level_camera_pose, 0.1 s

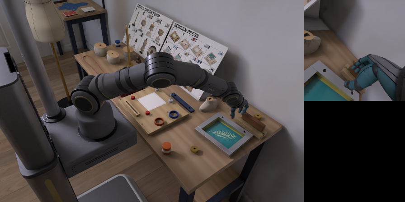R 373 682 726, 7 100 3, 83 -8 56, 36, tips 13 15 105, 18 63 105, 3 64 105. Base. Camera 762, 0 64 77, 100 0 0
R593671431507600503583492556036t500500500i500500500m500500500 B500500500

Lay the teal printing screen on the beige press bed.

R593679429500600500578500562035t500499500
